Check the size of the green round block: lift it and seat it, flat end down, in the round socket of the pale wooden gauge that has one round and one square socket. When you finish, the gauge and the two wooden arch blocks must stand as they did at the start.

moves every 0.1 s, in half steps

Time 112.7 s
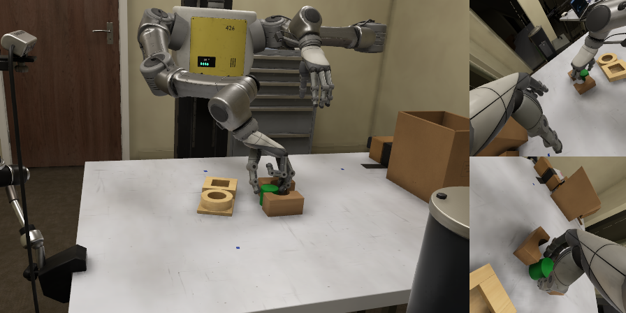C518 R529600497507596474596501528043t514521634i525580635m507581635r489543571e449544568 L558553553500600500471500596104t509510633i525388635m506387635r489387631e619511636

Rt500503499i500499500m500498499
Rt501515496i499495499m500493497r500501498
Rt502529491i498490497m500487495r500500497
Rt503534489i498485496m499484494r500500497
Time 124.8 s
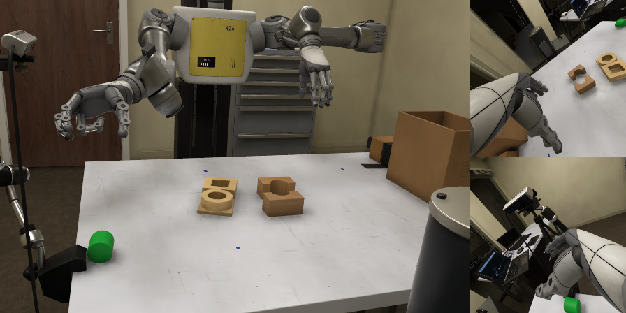C518 R443551432527543414404500471074t511506634i525596635m507596636r489543571e446546568 L558553553500600500471500596104t509510633i525388635m506387635r489387631e619511636

hold
hold
hold
R498500506 L499502502
R498510506e499502497 L499510502e499514497
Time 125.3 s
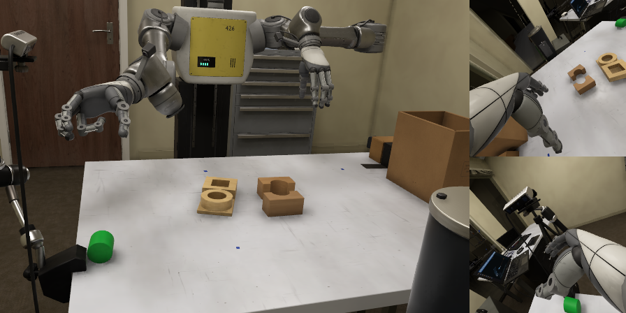C518 R443551433527543414404500471074t511506634i525596635m507596636r489543571e446546569 L558553553500600500471500596104t509510633i525388635m506387635r489387631e619511636

R499522504e499516496 L499522502e499528497
R499536504e499528496 L497536501e497540497
R499544504e499534497 L499546502e499548497
R499550504e499536497 L499552502e499552497
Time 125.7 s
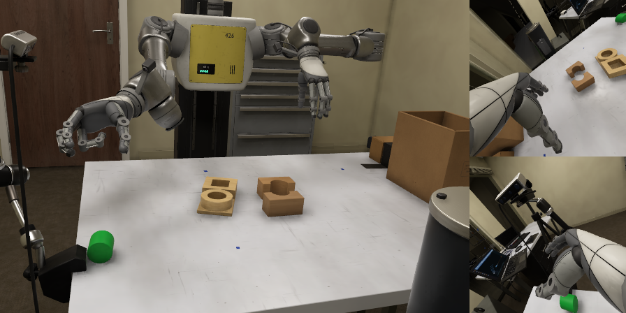C518 R443560433526543414404500471074t511506634i525596635m507596636r489543571e446553569 L558562553500600500471500596104t509510633i525388635m506387635r489387631e619518636

R498548506e499538497 L499550504e499552497
R498540506e499534497 L499542502e499546497
R499532504e499528496 L499534502e499540497
R499536504e499530496 L499536502e499542497
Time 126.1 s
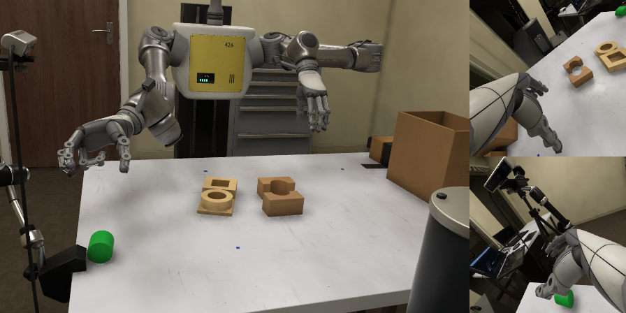C518 R443569433527543414404500471074t511506634i525596635m507596636r489543571e446562569 L558571553500600500471500596104t509510633i525388635m506387635r489387631e619527636

R499540504e499534496 L499540502e499544497
R499542504e499536497 L499544502e499548497
R498540506e501536498 L499542502e499548497
R498536506e501532498 L497536501e497542497
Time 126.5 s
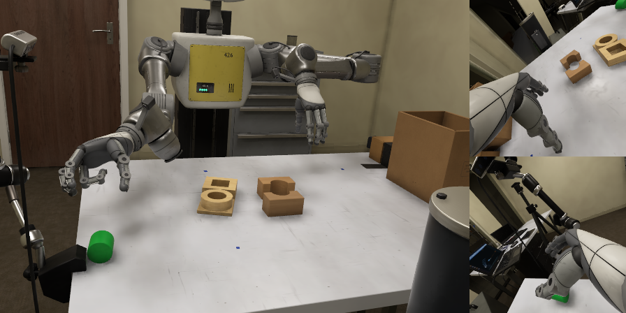C518 R443579433527543414404500471074t511506634i525596635m507596636r489543571e446571569 L558580553500600500471500596104t509510633i525388635m506387635r489387631e619537636

R501532504e499530496 L497534501e497538497
R499538504e499534496 L499538504e499544497
R499542504e501538498 L499544502e499550497
R499540504e501538498 L499542502e499548497
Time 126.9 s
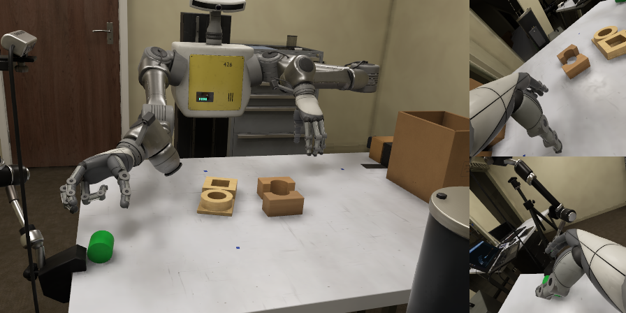C518 R443588433527543414404500471074t511506634i525596635m507596636r489543571e446580569 L557589553500600500471500596104t509510633i525388635m506387635r489387631e619545636

R499530504e501534496 L499532502e499540497
R498516506e501520496 L499518502e499526497
Re503504499
hold
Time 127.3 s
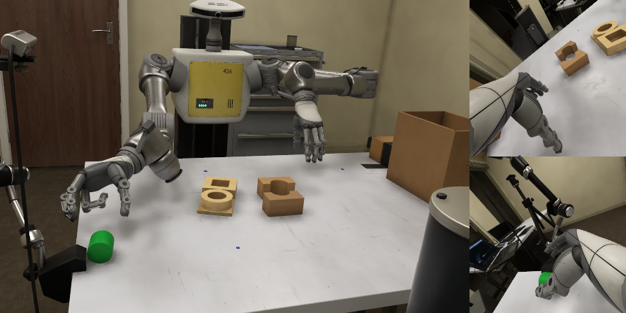C518 R443591433527543414404500471074t511506634i525596635m507596636r489543571e447586568 L558593553500600500471500596104t509510633i525388635m506387635r489387631e619551636

hold
hold
R499500502
R501498503
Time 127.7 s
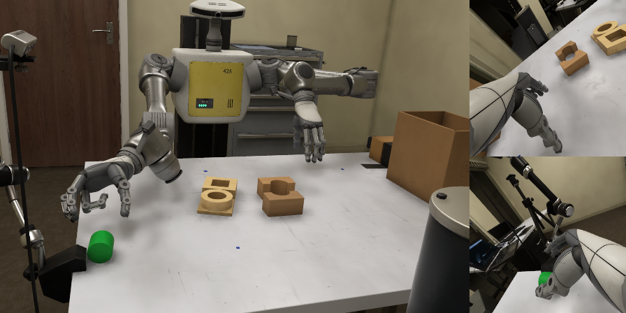C518 R443591432526543414404500471074t511506634i525596635m507596636r489543571e447586568 L557593553500600500471500596104t509510633i525388635m506387635r489387631e619551636

R503496503501496498500
R506496502503492497500
R511496499505488497500
R516494497504484495500
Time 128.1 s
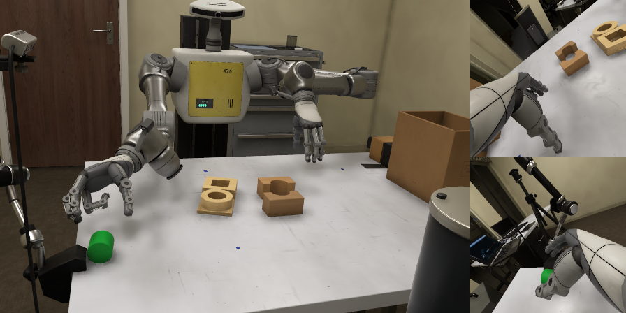C518 R445591432533544417407503464074t511506634i525596635m507596636r489543571e447585568 L557593553500600500471500596104t509510633i525388635m506387635r489387631e619551636

R520490496502480494500
R522484497502476494500
R526478498499472496500e510478495
R528470497494470494500e514476496
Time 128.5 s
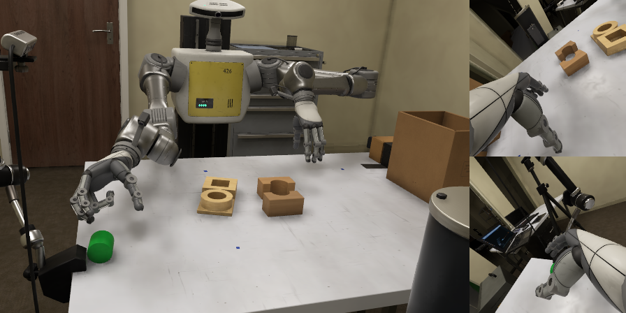C518 R451588430550543424415506448074t511506634i525596635m507596636r489543571e448582568 L557593553500600500471500596104t509510633i525388635m506387635r489387631e619551636

R530464497487470494500e512478496
R528458497483472494500e510476495
R524450497478474495500e508472494
R517444499472478495500e511474497
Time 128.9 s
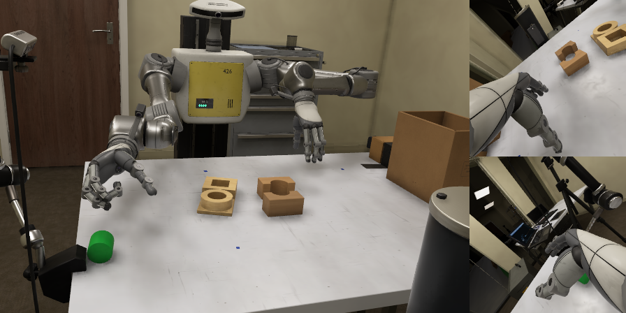C518 R458578429566530431428501431074t511506634i525596635m507596636r489543571e451578567 L557593553500600500471500596104t509510633i525388635m506387635r489387631e619551635

R508438501465486497500e515474499
R500440500465494497500e513474500
R492440499465502497500e509474497
R481448500465510497500e511474497
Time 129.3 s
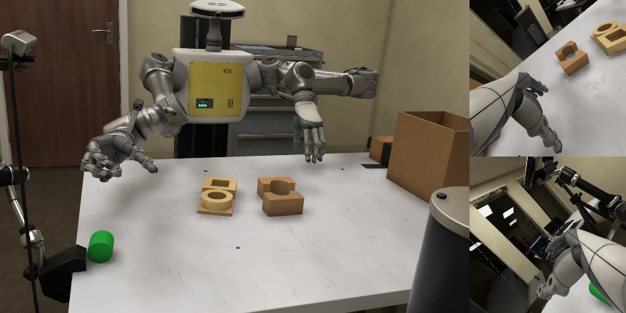C518 R458565428568511428429484431074t511506634i525596635m507596636r489543571e455574567 L557593553500600500471500596104t509510633i525388635m506387635r489387631e619551636

R470454501467520498500e515472501
R461466502475528498500e513474500
R457480503484534499500e512476502
R455496502492536498500e509474499
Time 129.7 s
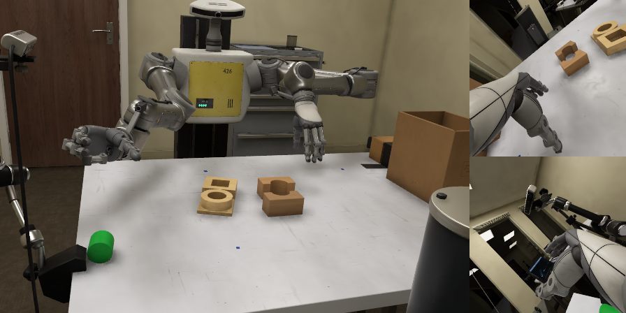C518 R451559427555497416419475448074t511506634i525596635m507596636r489543571e459570568 L557593553500600500471500596104t509510633i525388635m506387635r489387631e619551636

R456510505501538496500e511476499
R460522506509536497500e512480502
R466536508518534495500e509480499
R472544510525530495500e507486498
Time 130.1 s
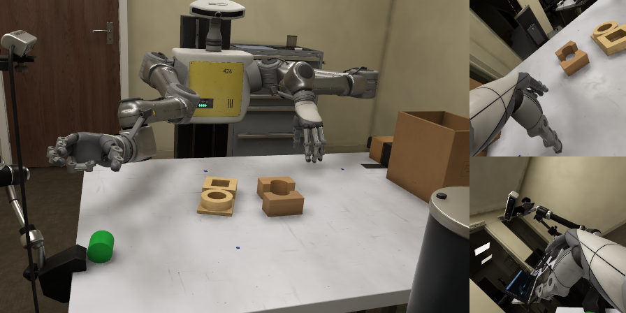C518 R440566427528503404406482472074t511506634i525596635m507596636r489543571e463565568 L557593553500600500471500596104t509510633i525388635m506387635r489387631e619551635

R486554512528524497500e506490500
R493558515531520495500e506490502
R499556516532514493500e507490504
R505554516532508493500e505492504
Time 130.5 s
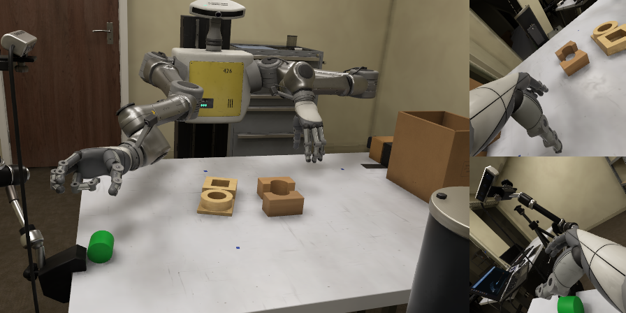C518 R439577429517520403402490481074t511506634i525596635m507596636r489543571e466562569 L558593553500600500471500596104t509510633i525388635m506387635r489387631e619551636

R511552516529504495500e502494501
R514546515527502496500e498492499
R514538515523500495500e499496502
R512528514518498495500e500502500
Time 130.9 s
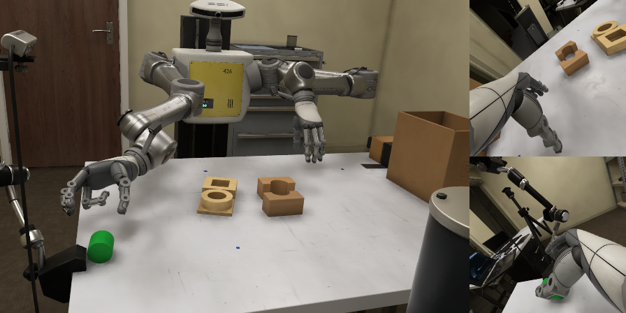C518 R442590432516539409402498482074t511506634i525596635m507596636r489543571e468560570 L558593553500600500471500596104t509510633i525388635m506387635r489387631e619551635

R511518512514498496500
R506510508
hold
R498500506502500501500
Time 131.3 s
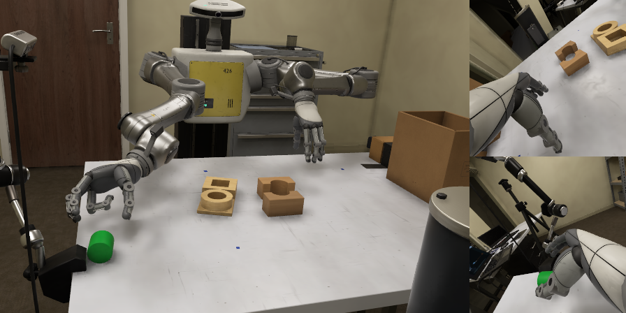C518 R444592433517543411402500481074t511506634i525596635m507596636r489543571e469560570 L558593553500600500471500596104t509510633i525388635m506387635r489387631e619551636

hold
hold
R497510503t500499500i500499500m500499500
R497524503t500502500i500495500m500495500
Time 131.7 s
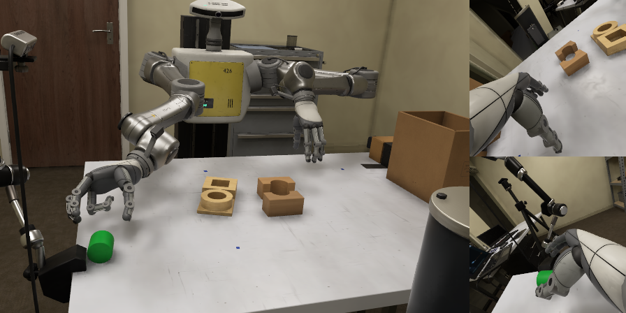C518 R444594433517543412402500481074t511505634i525596635m507596636r489543571e469561570 L558593553500600500471500596104t509510633i525388635m506387635r489387631e619551636

R497536501t501503500
R499538502t500502500i500495500m500495500
R499536502t500503500i500497500
R497528503t500503500
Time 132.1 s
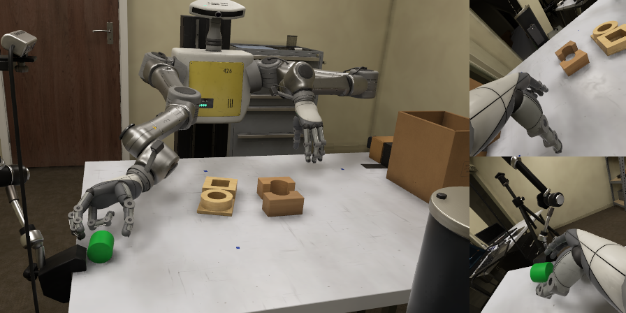C518 R444602432517543411402500481066t512508634i525590635m507590636r489543571e465567569 L558593553500600500471500596104t509510633i525388635m506387635r489387631e619551636

R497520503
R497510503t500503500
R496504505i500498500m500498500
Rt500507499i500495500m500495499r500500498
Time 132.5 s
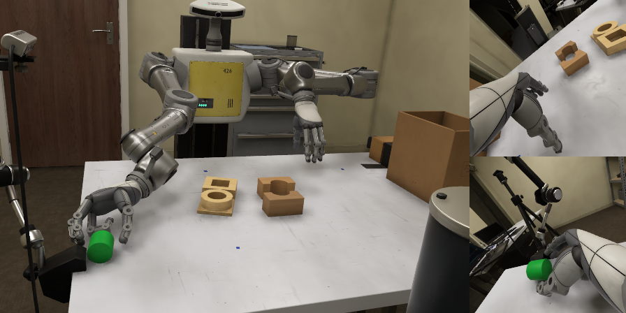C518 R444605432517543411402500481061t512512634i525589635m507589636r489543571e463569569 L557593553500600500471500596104t509510633i525388635m506387635r489387631e619551636

Rt500501500i501500500m500500499r500500501
Ri500502500m500501500r500500501
Ri500503500
Rt500499500
hold
R498494506
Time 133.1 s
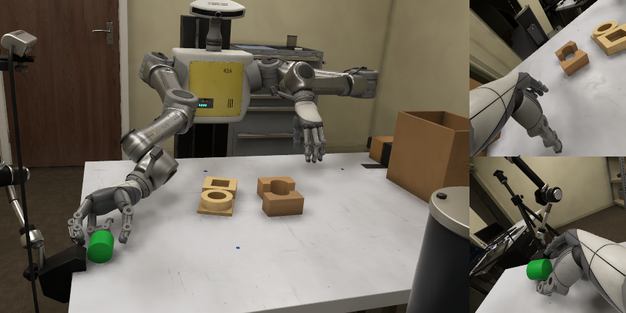C518 R444605432517543411402500481061t512512634i526590635m507589635r489543572e463569569 L558593553500600500471500596104t509510633i525388635m506387635r489387631e619551636

hold
hold
hold
R497500503t501503500i500496500m500496500
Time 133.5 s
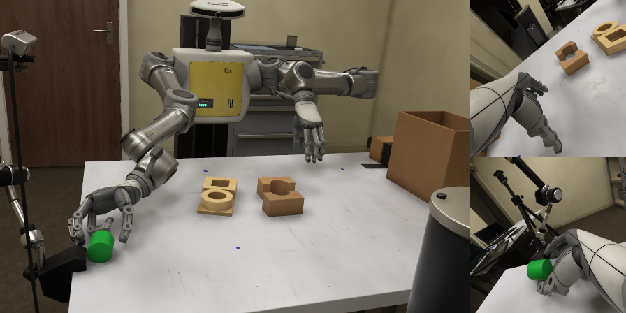C518 R444604432517543411402500481061t512512634i526589635m507589635r489543572e463569569 L558593553500600500471500596104t509510633i525388635m506387635r489387631e619551636

R498502499t500504500i500498500m500498500r500500499
R499500497t501511499i500495500m500495499r500500497
R498498499t500501500i500498500m500498500r501500500
Rt500502500i500495500m500495500r500500501
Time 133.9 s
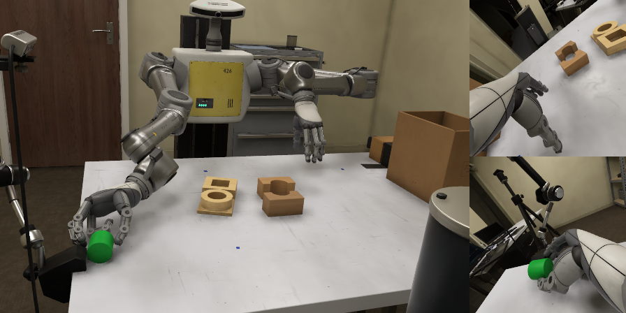C518 R444605431517543411402500481049t514520634i526585635m507585635r489543570e458570567 L557593553500600500471500596104t509510633i525388635m506387635r489387631e619551636

Rt500503500i500493500m500493500
Rt501508500i500490500m500490500
Rt502510500i500495500m500495500
Rt500499500i500495500m500501500
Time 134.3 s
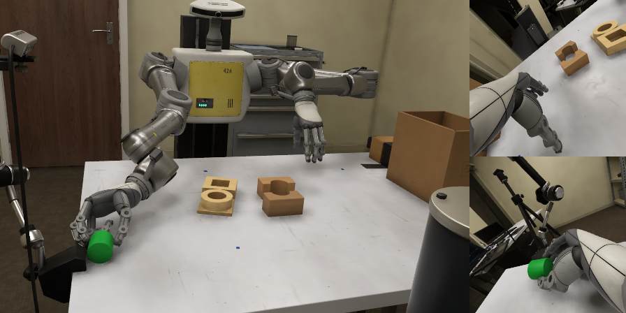C518 R444605431517543411402500481040t514522635i526577636m507579636r489543571e458570567 L558593553500600500471500596104t509510633i525388635m506387635r489387631e619551636

Rt500504499i500498499m500497499
Rt501512497i499493498m499492497r500500497
R499488508t502522495i499491498m499489497
R501480511t502523495i499490498m499489497r500500497
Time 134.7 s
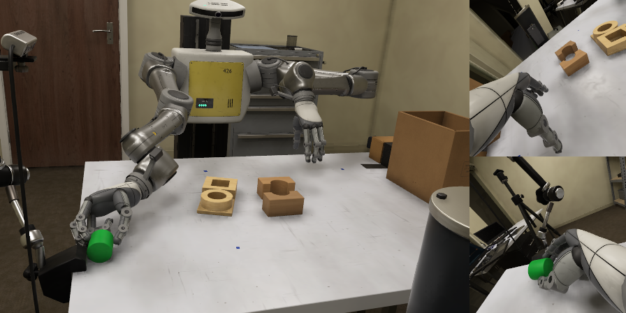C518 R444604431517543411402500481038t514522634i526576635m506578635r489543569e459570567 L557593553500600500471500596104t509510633i525388635m506387635r489387631e619551636

R504468514t502522495m500489497r500500497
R504458514t501521495i499490498r500500497
R501452517t501521495r500500497
R498452518t501521495r500501497
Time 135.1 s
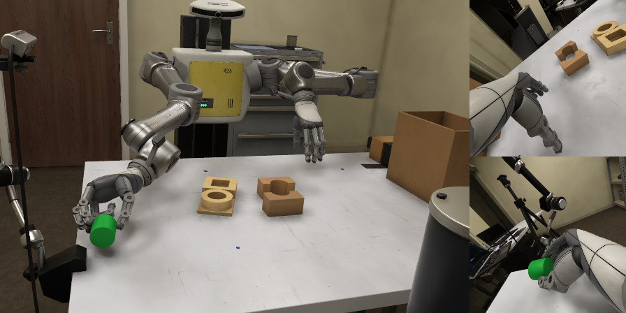C518 R445597433517543412402500481038t514523634i526575635m507578635r489543566e466564570 L558593553500600500471500596104t509510633i525388635m506387635r489387631e619551636

R498468514t501521495r500501497
Rt501521495r500501497
Rt501521495r500501497
Rt501521495
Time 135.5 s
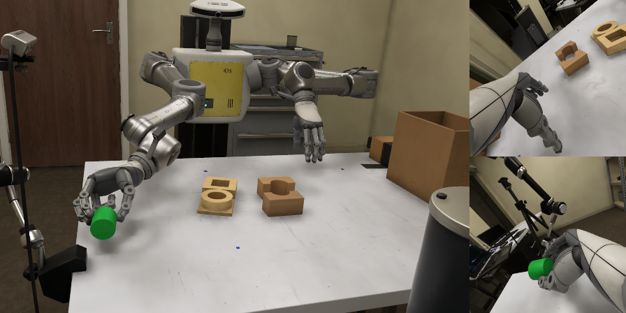C518 R445594434517543412402500481038t514523634i526575635m507578635r489545561e469561571 L557593553500600500471500596104t509510633i525388635m506387635r489387631e619551635

Rt501521495r500501498
Rt501521495r500502499
Rt501521495e494518498
Rt501521495r500501500e495532503
R496498505t501521495e494546506
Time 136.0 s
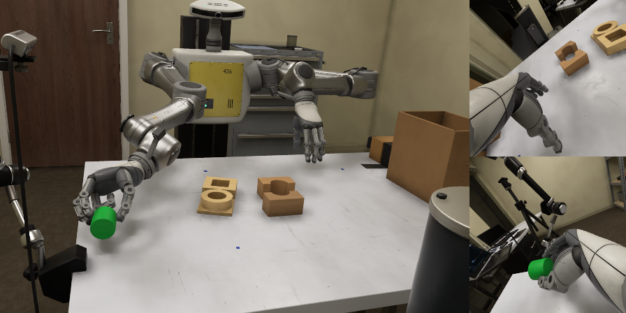C518 R445594434517544412402500481038t514523634i526575635m507578635r489547560e470564571 L558593553500600500471500596104t509510633i525388635m506387635r489387631e619551636

Rt501521495i498490498e489550503
Rt501521495e482554503
Rt501521495e477552501
Rt501521495e472548501
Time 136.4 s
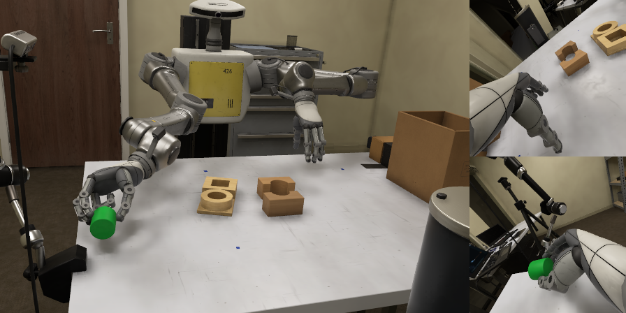C518 R445594434517544412402500481038t514523634i526575635m507578635r489547560e468574572 L558593553500600500471500596104t509510633i525388635m506387635r489387631e619551636

Rt501521495e466544500
Rt501521495e461540496
Rt501521495e456538494
Rt501521495e452532493
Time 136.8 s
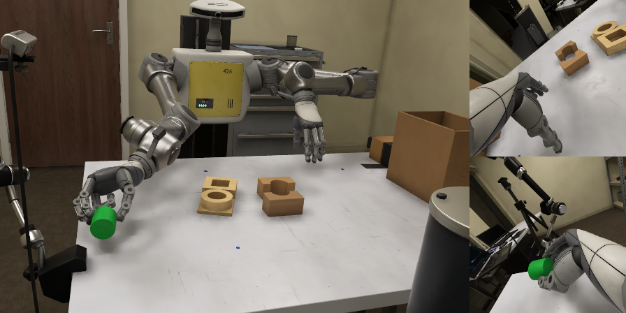C518 R445594434517544412402500482038t514523634i526575635m507578635r489547560e462583572 L558593553500600500471500596104t509510633i525388635m506387635r489387631e619551636

Rt501521495e451524490
Rt501521495e449516490
R499496504498498499500t501521495e447514489
Rt501521495e446506486
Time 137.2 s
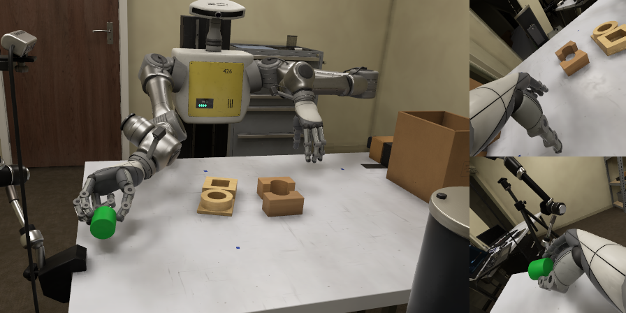C518 R445594434517543411402500482038t514523634i526575635m507578635r489547560e452588571 L558593553500600500471500596104t509510633i525388635m506387635r489387631e619551636

Rt501521495e448498485
R500490506504496506500t501521495
R502482513511492512500t501521495e480500496
R510472520515488520500t500521495
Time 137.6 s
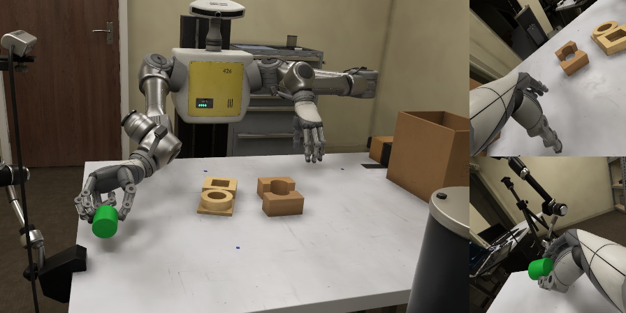C518 R446593435517547413402497479038t514523634i526575635m507578635r489547560e445589569 L557593553500600500471500596104t509510633i525388635m506387635r489387631e619551636

R514470528517486525500t500521495
R522468535519486527500t500521495
R527466540520486528500t500521495
R531464548520486528500t500521495
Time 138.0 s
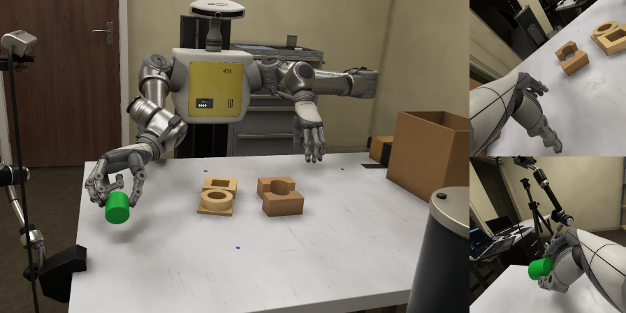C518 R450588442515562423407482468038t514523634i526575635m507578635r489547560e445593571 L557593553500600500471500596104t509510633i525388635m506387635r489387631e619551636

R537464554520486528500t500521495
R544468559520486528500t500521495
R549472562521486526500t500521495
R553474564521486526500t500521495
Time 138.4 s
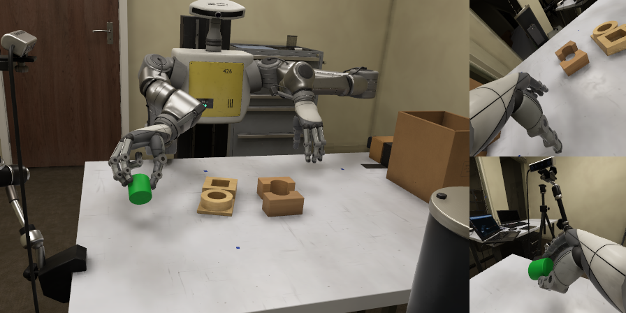C518 R459582454509575434416470455038t514523634i526575635m507578635r489547560e448596573 L558593553500600500471500596104t509510633i525388635m506387635r489387631e619551635

R557474565520486528500t500521495
R557476563520486528500t500521495
R556484560520486528500t500521495
R557490557520486528500t500521495
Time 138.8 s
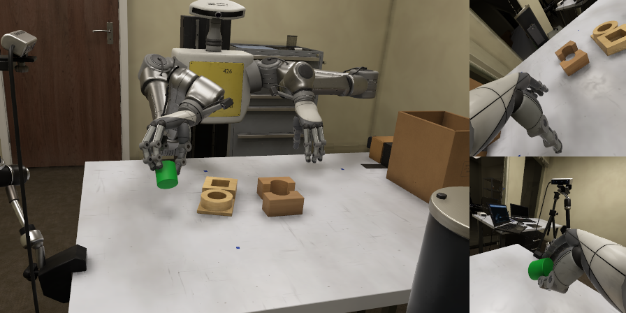C518 R471578468499584446428462442038t514523634i526575635m507578635r489547560e453597575 L558593553500600500471500596104t509510633i525388635m506387635r489387631e619551635

R558494555522488528500t500521495
R556498554523488526500t500521495
R552506553521486526500t500521495
R550510548520486528500t500521495e518490502
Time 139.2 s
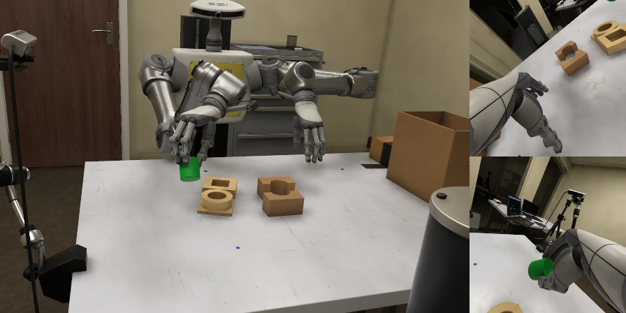C518 R482579479486590459442459430038t514523634i526575635m507578635r489547560e459596576 L558593553500600500471500596104t509510633i525388635m506387635r489387631e619551635

R550512541520486528500t500521495
R544514531522486528500t500521495
R540518526523486526500t500521495
R534520519521486526500t500521495
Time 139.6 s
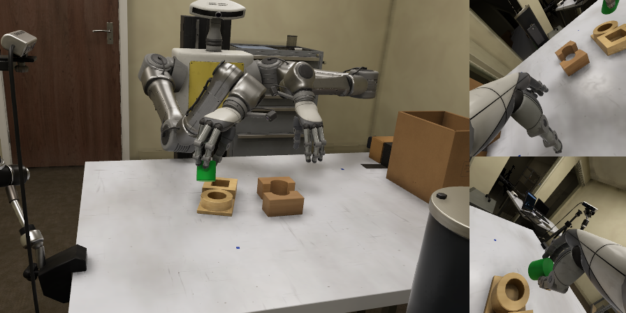C518 R492583486471591471458460418038t514523634i526575635m507578635r489547560e463593577 L558593553500600500471500596104t509510633i525388635m506387635r489387631e619551635

R529518514521486526500t500521495
R525516508518488523500t499521495
R517516506517490520500t499521495
R511512504510492514500t499521495
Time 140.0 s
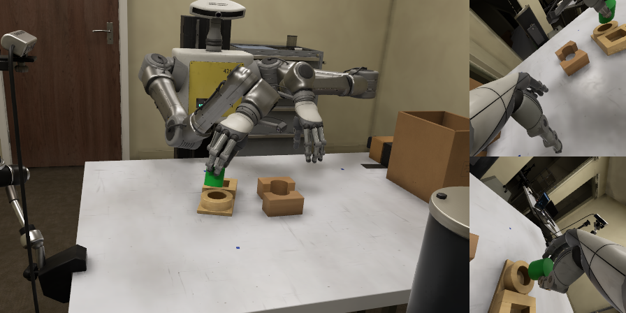C518 R497587489457588480472466410038t514523634i526575635m507578635r489547560e466590577 L558593553500600500471500596104t509510633i525388635m506387635r489387631e619551635

R508508502t499521495
Rt499521495
R499500502t499521495
Rt499521495i498489497
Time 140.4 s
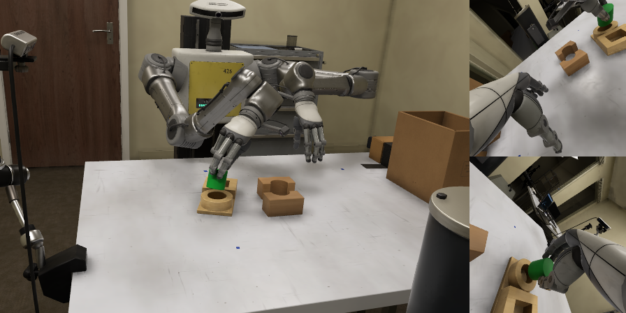C518 R499588489455587481475467409038t514523634i526575635m507578635r489547560e467589577 L558593553500600500471500596104t509510633i525388635m506387635r489387631e619551635

Rt499521495
Rt499521495
Rt499521495
Rt499522495
R496500499t499522495
Rt499522495
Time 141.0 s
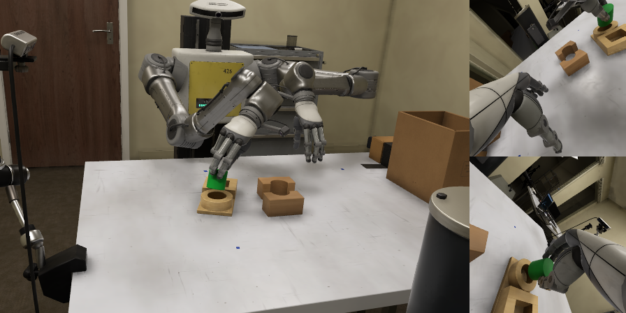C518 R498588488455587481475467409038t514522634i525575635m507578635r489547560e467589577 L558593553500600500471500596104t509510633i525388635m506387635r489387631e619551636

Rt499522495
Rt499522495
Rt499522495
R497498501501500498500t499522495
R498502499502498494500t499522495
R499506497501498492500t499522495
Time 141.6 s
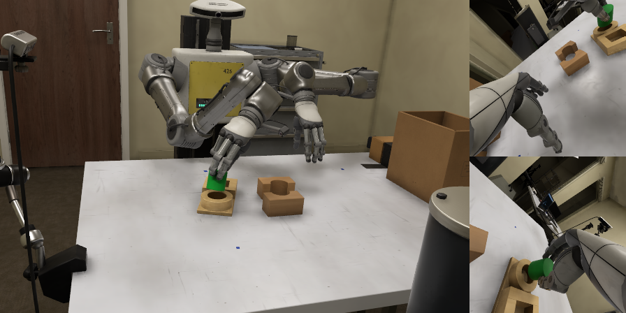C518 R499589488457588481474468409038t514522634i525575635m507578635r489547560e467590577 L558593553500600500471500596104t509510633i525388635m506387635r489387631e619551635

R498508499500498494500t498522495
R497510501t498522495
R497510501t498522495
R497508501t498522495
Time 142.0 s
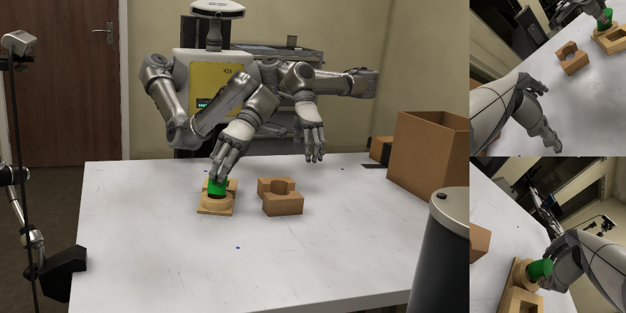C518 R499591488459589481474469408038t514522634i525575635m507578635r489547560e466591577 L558593553500600500471500596104t509510633i525388635m506387635r489387631e619551635

Rt498522495
Rt498522495
Rt498522495
Rt498522495
Rt498522495
R498498506t498522495
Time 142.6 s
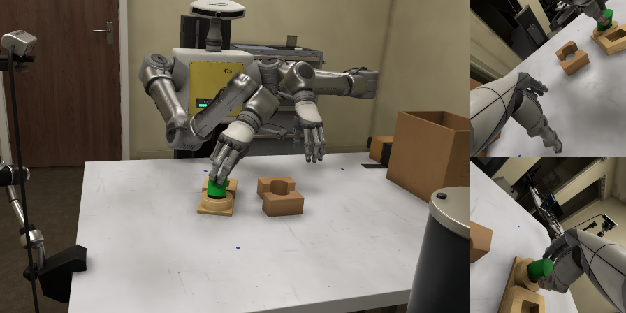C518 R499592488459589481474469408038t514522634i525575635m507578635r489547560e466592577 L558593553500600500471500596104t509510633i525388635m506387635r489387631e619551635

R499498508t498522495
R501498509t498522495
R501498509t498522495
R501502504504500499500t498522495
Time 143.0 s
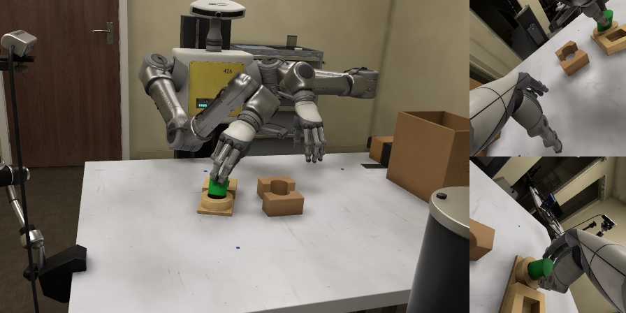C518 R499592489459589481474469408038t514522634i525575635m507578635r489547560e466592578 L558593553500600500471500596104t509510633i525388635m506387635r489387631e619551635

R498504499509500497500t498522495
R497502497514500496500t498522495
R496500494516500495500t497522495
R496500492518500495500t497522495
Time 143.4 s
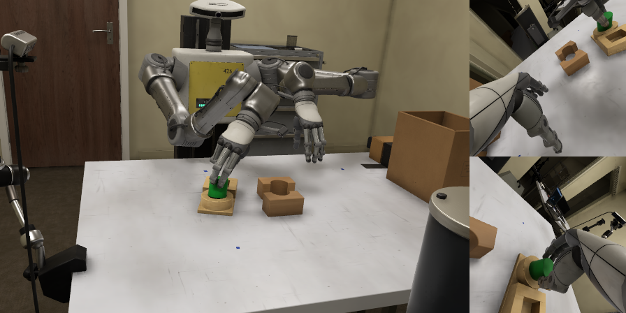C518 R499593488462592491473480406038t514522634i525575635m507577635r489547560e468588577 L558593553500600500471500596104t509510633i525388635m506387635r489387631e619551635

R494502492518500495500t497522495m501490498
R494502492516500495500t497522495i499490498
R494504494515500494500t497522495
R495502496t497522494m500490497
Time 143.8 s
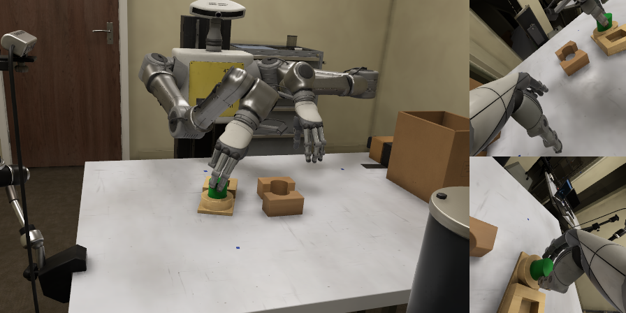C518 R499594487465594501473491404038t514522634i526575635m508578636r489547560e469581574 L558593553500600500471500596104t509510633i525388635m506387635r489387631e619551635

Rt497522495
Rt497522495
Rt497521495
R497498501501500498500t497521495
R496502499507500498500t497522495
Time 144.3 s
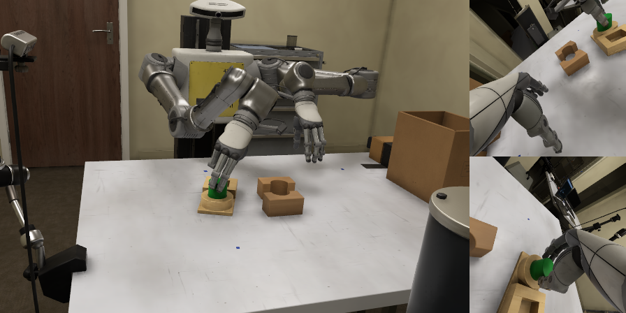C518 R499594487465594502473492404038t514522634i526575635m508578636r489547560e469581574 L558593553500600500471500596104t509510633i525388635m506387635r489387631e619551636

R494506498511500497500t497522495
R496510499509500497500t497522495
R498512499507500498500t497521495
R498514499t497521495
